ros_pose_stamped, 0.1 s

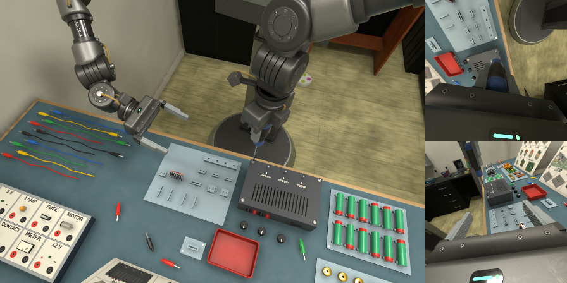R 513 -85 164, -11 96 -26, 99 11 0, 110. L 436 129 223, 0 0 -100, -95 31 0, 29. Base. Camera 777 200 719, -45 -28 -85, -50 86 -2
right_pose: {position: {x: 0.5127, y: -0.0849, z: 0.1644}, orientation: {x: -0.529, y: -0.590, z: -0.406, w: 0.455}}
right_gripper: {position: 0.1100}
left_pose: {position: {x: 0.4363, y: 0.1290, z: 0.2234}, orientation: {x: 0.585, y: -0.811, z: 0.000, w: 0.000}}
left_gripper: {position: 0.0292}
base: {forward: 0.0000, left: 0.0000, turn_left: 0.000}

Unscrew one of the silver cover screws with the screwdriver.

right_pose: {position: {x: 0.5126, y: -0.0852, z: 0.1645}, orientation: {x: -0.529, y: -0.590, z: -0.406, w: 0.455}}
left_pose: {position: {x: 0.4363, y: 0.1286, z: 0.2243}, orientation: {x: 0.499, y: -0.866, z: 0.000, w: 0.000}}
left_gripper: {position: 0.0000}
